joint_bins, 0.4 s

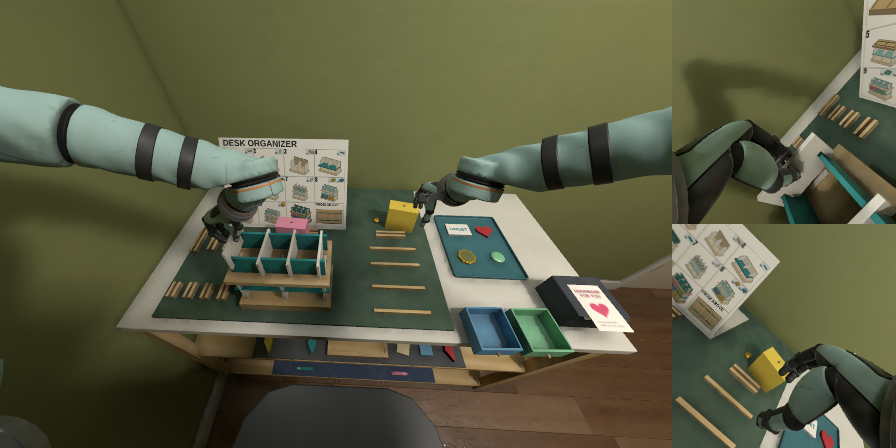R joints 119 63 -127 112 -130 42 -97, 527 -193 1020, 0 9 -100, 100 0 0, 50, tips 13 8 105, 18 70 106, 3 70 106. L joints 112 58 -109 117 -132 122 -60, 422 245 1033, 0 5 -100, -5 -100 -5, 1, tips 14 -31 104, 18 -45 105, 4 -44 105. Torso joints 287. Base. Camera 119 3 1414, 68 3 -73, 4 -100 0

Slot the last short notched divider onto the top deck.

128 128 128 128 128 128 128 158 128 128 128 128 128 128 128 128 128 126 127 128 128 127 127 130 0 128 128 128 128 128 128 128 128 128 128 128 128 128
